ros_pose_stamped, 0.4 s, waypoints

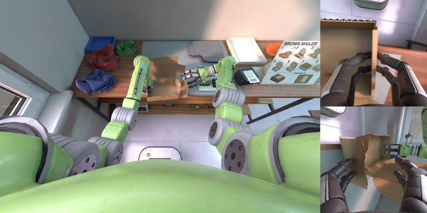R 589 -182 111, -8 84 -53, -5 53 85, 100, tips 18 -58 146, 18 58 147, -18 58 146, -18 -58 147. L 564 97 39, 1 0 -100, -10 100 0, 3, tips 18 10 144, 18 -9 143, -18 -9 143, -18 10 144. Base. Head 0 64. Camera 95 0 725, 44 0 -90, 0 -100 0
right_pose: {position: {x: 0.5888, y: -0.1823, z: 0.1112}, orientation: {x: 0.044, y: -0.873, z: -0.485, w: 0.023}}
right_gripper: {position: 0.0999}
right_thumb: {thumb_x: 0.0181, thumb_y: -0.0579, thumb_z: 0.1464}
right_index: {index_x: 0.0184, index_y: 0.0580, index_z: 0.1468}
right_middle: {middle_x: -0.0184, middle_y: 0.0583, middle_z: 0.1463}
right_ring: {ring_x: -0.0184, ring_y: -0.0577, ring_z: 0.1466}
left_pose: {position: {x: 0.5641, y: 0.0967, z: 0.0393}, orientation: {x: -0.048, y: 0.999, z: -0.001, w: 0.003}}
left_gripper: {position: 0.0028}
left_thumb: {thumb_x: 0.0183, thumb_y: 0.0099, thumb_z: 0.1438}
left_index: {index_x: 0.0184, index_y: -0.0090, index_z: 0.1434}
left_middle: {middle_x: -0.0184, middle_y: -0.0092, middle_z: 0.1434}
left_ring: {ring_x: -0.0184, ring_y: 0.0097, ring_z: 0.1439}
base: {forward: 0.0000, left: 0.0000, turn_left: 0.000}
head: {pan: 0.001, tilt: 1.116}

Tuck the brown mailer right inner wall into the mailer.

right_pose: {position: {x: 0.5899, y: -0.1897, z: 0.1092}, orientation: {x: 0.043, y: -0.881, z: -0.470, w: 0.024}}
right_gripper: {position: 0.0995}
right_thumb: {thumb_x: 0.0181, thumb_y: -0.0577, thumb_z: 0.1464}
right_index: {index_x: 0.0184, index_y: 0.0574, index_z: 0.1468}
right_middle: {middle_x: -0.0184, middle_y: 0.0587, middle_z: 0.1467}
right_ring: {ring_x: -0.0184, ring_y: -0.0586, ring_z: 0.1467}
left_pose: {position: {x: 0.5628, y: 0.0952, z: 0.0340}, orientation: {x: -0.048, y: 0.999, z: -0.002, w: 0.000}}
left_gripper: {position: 0.0000}
left_thumb: {thumb_x: 0.0183, thumb_y: -0.0086, thumb_z: 0.1335}
left_index: {index_x: 0.0184, index_y: 0.0151, index_z: 0.1303}
left_middle: {middle_x: -0.0184, middle_y: 0.0139, middle_z: 0.1313}
left_ring: {ring_x: -0.0184, ring_y: -0.0181, ring_z: 0.1275}
base: {forward: -0.0002, left: 0.0000, turn_left: 0.000}
